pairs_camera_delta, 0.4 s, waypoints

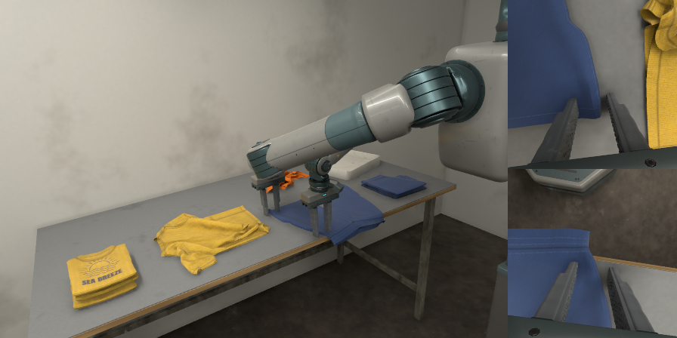R 242 220 1249, 12 92 37, -87 27 -41, 42. L 73 169 1425, 12 92 36, -87 27 -41, 41. Base. Camera 665, -8 -94 -34

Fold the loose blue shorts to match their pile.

R: position x=+4 y=+0 z=+2 rotation rx=-0.4 ry=+0.0 rz=+0.2 grip=-14 | L: position x=+4 y=+0 z=+2 rotation rx=+0.0 ry=+0.1 rz=-0.1 grip=-11 | base forward=+0 left=+0 turn_left=+0.0
